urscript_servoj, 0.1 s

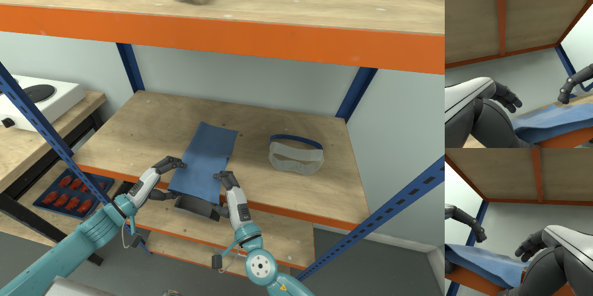R joints 13 11 -61 92 -93 -27 133, 416 109 944, 54 70 -47, 66 0 75, 61, tips 15 9 124, 21 85 125, 4 85 125. L joints -20 33 -6 111 -20 16 68, 415 216 959, 62 -57 -53, -64 0 -76, 67, tips 15 -6 124, 21 -88 125, 4 -88 125. Torso joints 387. Camera 121 19 1444, 67 16 -73, 24 -97 0
servoj([0.2218, 0.1896, -1.0599, 1.6114, -1.6207, -0.4717, 2.3140]) # right
rq_move(92) # right
set_thumb([0.015, 0.009, 0.124]) # right
set_index([0.021, 0.085, 0.125]) # right
set_middle([0.004, 0.085, 0.125]) # right
servoj([-0.3494, 0.5787, -0.0976, 1.9391, -0.3405, 0.2738, 1.1879]) # left
rq_move(77) # left
set_thumb([0.015, -0.006, 0.124]) # left
set_index([0.021, -0.088, 0.125]) # left
set_middle([0.004, -0.088, 0.125]) # left
set_torso([0.387])

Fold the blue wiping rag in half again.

servoj([0.2108, 0.1863, -1.0405, 1.6409, -1.5771, -0.4538, 2.2546]) # right
servoj([-0.3517, 0.5908, -0.0959, 1.9593, -0.3359, 0.2562, 1.1949]) # left
set_thumb([0.015, -0.005, 0.125]) # left
